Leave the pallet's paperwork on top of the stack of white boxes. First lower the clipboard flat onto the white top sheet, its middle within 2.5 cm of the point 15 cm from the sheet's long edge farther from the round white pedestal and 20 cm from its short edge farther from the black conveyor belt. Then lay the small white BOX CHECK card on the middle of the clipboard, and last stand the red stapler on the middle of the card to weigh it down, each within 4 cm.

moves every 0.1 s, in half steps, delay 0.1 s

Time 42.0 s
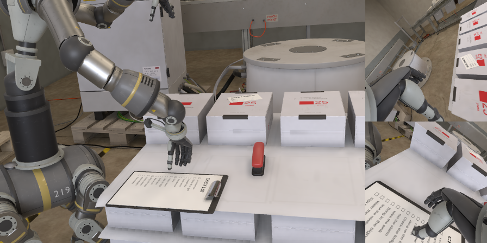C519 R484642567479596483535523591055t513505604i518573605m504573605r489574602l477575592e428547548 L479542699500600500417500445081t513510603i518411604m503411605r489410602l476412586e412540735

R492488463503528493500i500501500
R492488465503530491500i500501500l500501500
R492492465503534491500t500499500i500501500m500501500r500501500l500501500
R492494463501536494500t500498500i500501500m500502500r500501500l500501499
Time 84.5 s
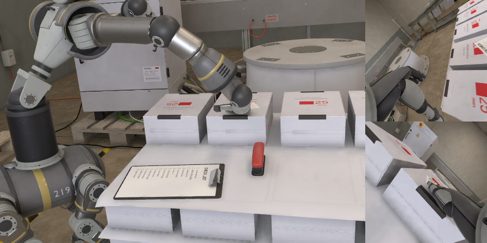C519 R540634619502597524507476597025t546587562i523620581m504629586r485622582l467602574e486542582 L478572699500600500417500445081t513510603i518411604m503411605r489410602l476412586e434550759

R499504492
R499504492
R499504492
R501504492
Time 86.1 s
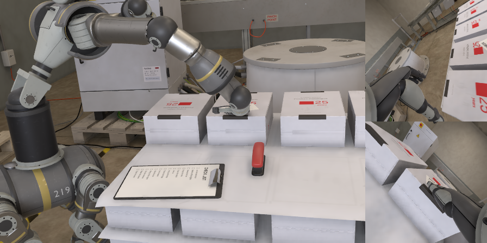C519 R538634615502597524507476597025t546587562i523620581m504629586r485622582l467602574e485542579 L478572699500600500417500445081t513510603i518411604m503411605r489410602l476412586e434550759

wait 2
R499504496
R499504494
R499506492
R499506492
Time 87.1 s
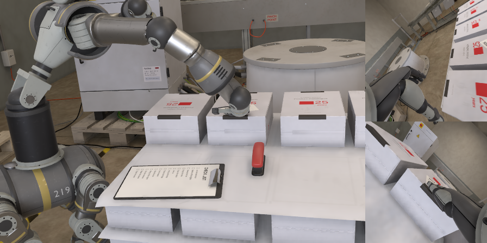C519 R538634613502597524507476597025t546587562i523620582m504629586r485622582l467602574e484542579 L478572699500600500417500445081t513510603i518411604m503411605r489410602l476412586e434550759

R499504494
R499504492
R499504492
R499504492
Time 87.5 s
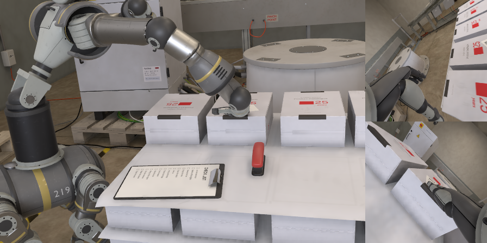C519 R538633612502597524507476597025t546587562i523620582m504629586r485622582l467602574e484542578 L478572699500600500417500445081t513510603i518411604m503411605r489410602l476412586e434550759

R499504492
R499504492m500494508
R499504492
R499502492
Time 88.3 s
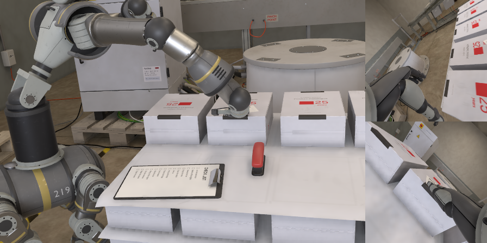C519 R537633609502597524507476597025t546587562i523620582m503628587r485622582l467602574e483542577 L478572699500600500417500445081t513510603i518411604m503411605r489410602l476412586e434550759

R499504494
R499504492
R499504492
R499506492m501494506
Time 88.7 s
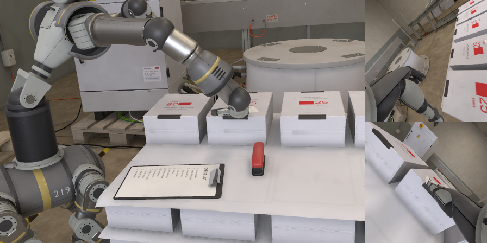C519 R537633608502597524507476597025t546587562i523620582m504628587r485622582l467602573e483542577 L478572699500600500417500445081t513510603i518411604m503411605r489410602l476412586e434550759

R499506492
R497504492
R497504492m501495505l500500499
R499504494
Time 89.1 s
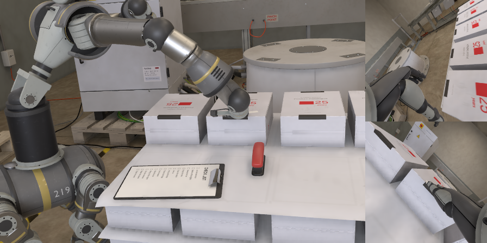C519 R536633607502597524508476597025t546587562i523620582m503629586r485622582l467602573e482542576 L479572699500600500417500445081t513510603i518411604m503411605r489410602l476412586e434550759

R499504494
R499504494m501494506l499502497
R499502492
R499502492
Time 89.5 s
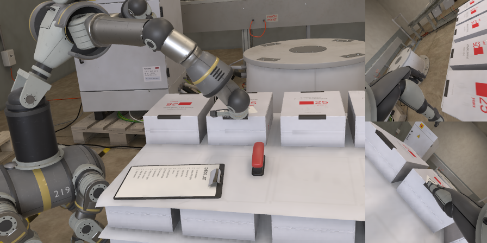C519 R536633606502597524507476597025t546587562i523620582m504629586r485622582l467601575e482542576 L478572699500600500417500445081t513510603i518411604m503411605r489410602l476412586e434550759

R499502494
R499504494
R499504494
R499504492
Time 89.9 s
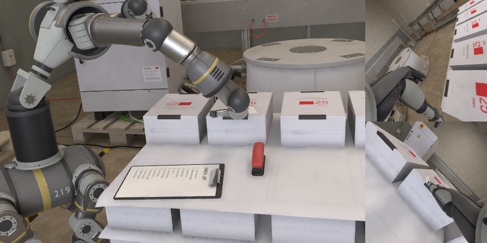C519 R536633605502597524507476597025t546587562i523620582m504629586r485622582l467601574e482542575 L479572699500600500417500445081t513510603i518411604m503411605r489410602l476412586e434550759

R499504492
R499504494m500495506
R499504494
R499504494m500495506
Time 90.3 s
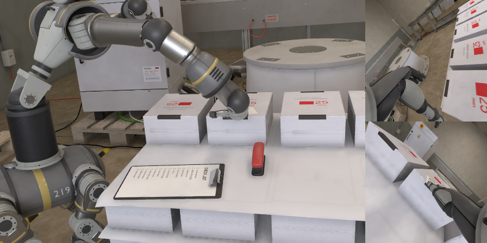C519 R536633604502597524507476597025t546587562i523620582m504629586r485622582l467601574e481543575 L479572699500600500417500445081t513510603i518411604m503411605r489410602l476412586e434550759

R499502494
Rm500494506
Rm500493507
hold
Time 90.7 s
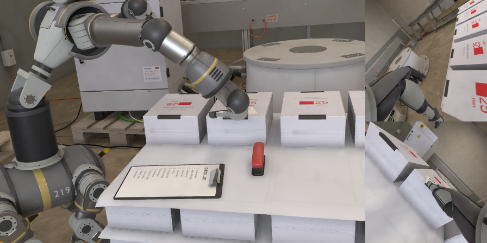C519 R535633603502597524507476597025t546587562i523620582m504629586r485622582l467601574e481543575 L478572699500600500417500445081t513510603i518411604m503411605r489410602l476412586e434550759

Rm500495505
R500498500
R500490502
R503488508
R506490513m501497502
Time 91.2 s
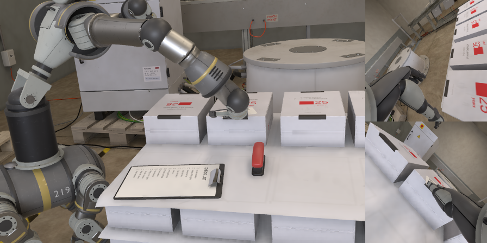C519 R535632604502597524507476597024t546587562i523620582m503627588r485622582l467601574e480542574 L479572699499600500417500445081t513510603i518411604m503411605r489410602l476412586e434550759

R507494519m500499501
R508494525m500503497
R509498527m500504496
R508502525m500504496
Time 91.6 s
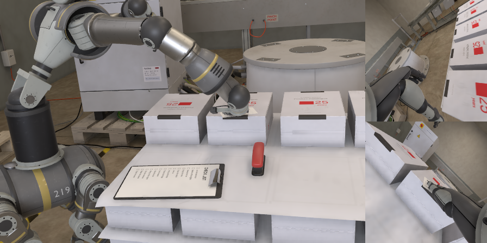C519 R537631607502597523507477597023t546587562i523620582m504625590r485622582l467601574e481541575 L479572699500600500417500445081t513510603i518411604m503411605r489410602l476412586e434550759

R506506521
R506508521
R505510515
R501510508
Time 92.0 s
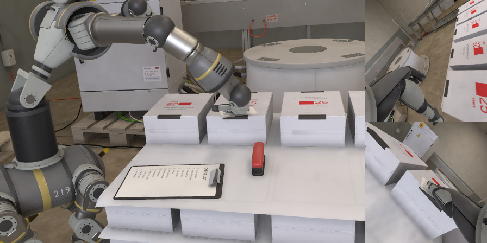C519 R538632612502597523507477597025t546587562i523620582m504629586r485622582l467602574e483541578 L479572699500600500417500445081t513510603i518411604m503411605r489410602l476412586e434550759

R500510502
R500508502
R500506500
R500504498
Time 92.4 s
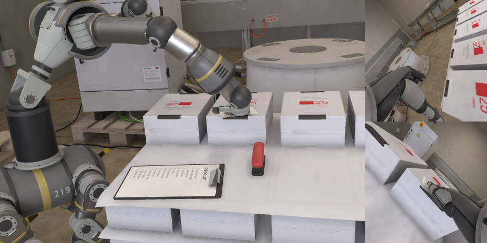C519 R538633613502597523507477597025t546587562i523620582m504630585r485622582l467602574e485542579 L478572699500600500417500445081t513510603i518411604m503411605r489410602l476412586e434550759

R499502494
R497502494
R497502494m500498502
R497502496i499500500
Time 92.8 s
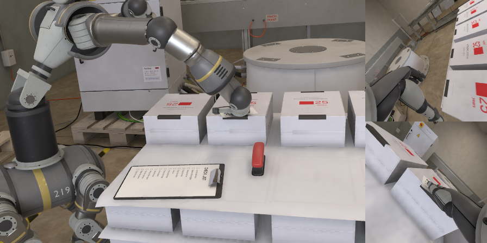C519 R538634613502597524507476597026t546587562i523621581m504630584r485622582l467602574e484542579 L479572699499600500417500445081t513510603i518411604m503411605r489410602l476412586e434550759

R499502496m500497503
R499502494
R499502494
R497502494
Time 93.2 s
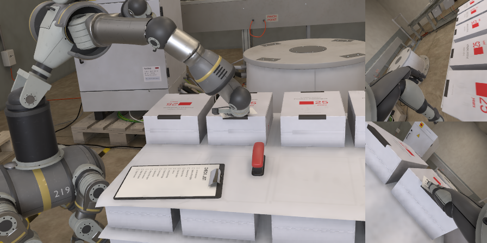C519 R538634612502597524507476597026t546587562i522621581m504630584r485622582l467602574e484542578 L479572699499600500417500445081t513510603i518411604m503411605r489410602l476412586e434550759

R497502494i501500500m500497504
R499502492
R499502492
R499502494m500496505
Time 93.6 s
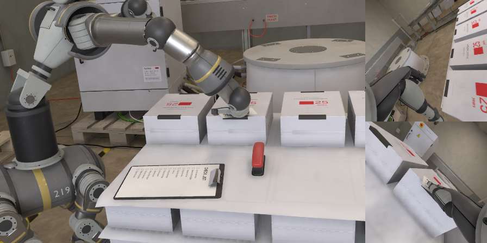C519 R537634611502597524507476597026t546587562i522621581m503630584r485622582l467602574e484542578 L479572699500600500417500445081t513510603i518411604m503411605r489410602l476412586e434550759

R499502494
R499502494
R499502494m501497503
hold
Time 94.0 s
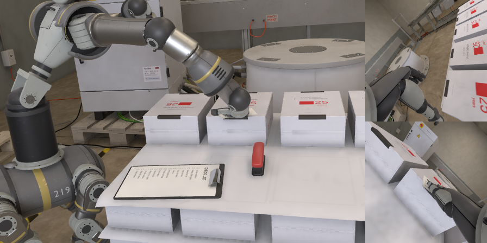C519 R537634609502597524507476597026t546587562i523621581m503630584r485622582l467602573e483542577 L479572699500600500417500445081t513510603i518411604m503411605r489410602l476412586e434550759

R499502496
R499504496m500495505l500500499
R499502494
R499502496m500495506
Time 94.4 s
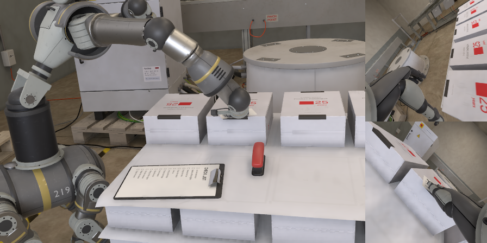C519 R537634609502597524507476597026t546587562i523621581m504630584r485622582l467602574e483542577 L479572699500600500417500445081t513510603i518411604m503411605r489410602l476412586e434550759

R499502494m501495506l500502497
hold
R499502494m501494506
R499502494
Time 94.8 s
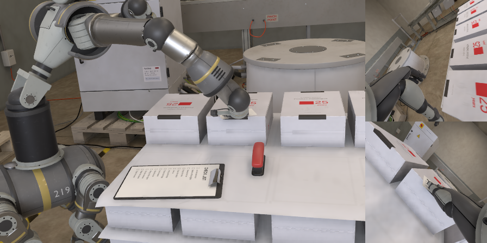C519 R537634608502597524507476597026t546587562i523621581m504630585r485622582l467601575e482542576 L479572699500600500417500445081t513510603i518411604m503411605r489410602l476412586e434550759

R499502494
R501504494
hold
hold
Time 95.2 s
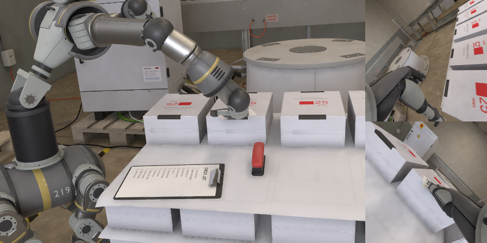C519 R536634607502597524507476597025t546587562i523621581m504629585r485622582l467601575e482542576 L478572699500600500417500445081t513510603i518411604m503411605r489410602l476412586e434550759

R500502500
Rm499494506
hold
Rm499494506
R499504496m499494507
R499502494
R499502494
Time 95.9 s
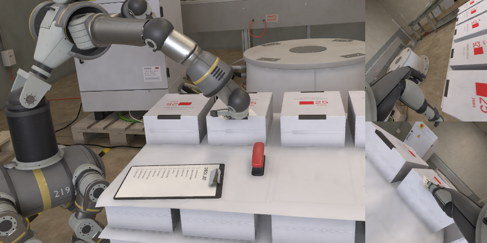C519 R536634606502597524507476597025t546587562i523621581m504629585r485622582l467601574e482542576 L479572699500600500417500445081t513510603i518411604m503411605r489410602l476412586e434550759

R499504496
R499504494m500495505
R499504494
R499504494
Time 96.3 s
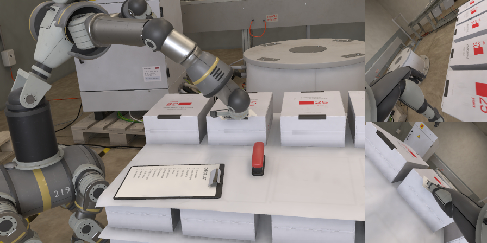C519 R536633606502597524507476597025t546587562i523621581m503629586r485622582l467601574e482542576 L479572699500600500417500445081t513510603i518411604m503411605r489410602l476412586e434550759

R499504494
R499504494
Rm501494506
hold
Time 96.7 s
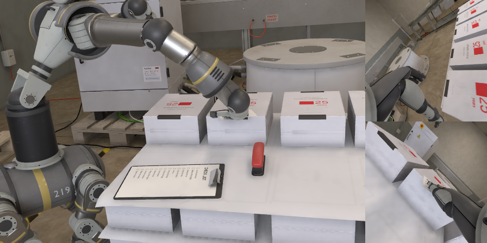C519 R536634605502597524507476597025t546587562i523621581m503629585r485622582l467601574e482543576 L479572699500600500417500445081t513510603i518411604m503411605r489410602l476412586e434550759

R500502498
hold
hold
R500494500502500500500m501494506
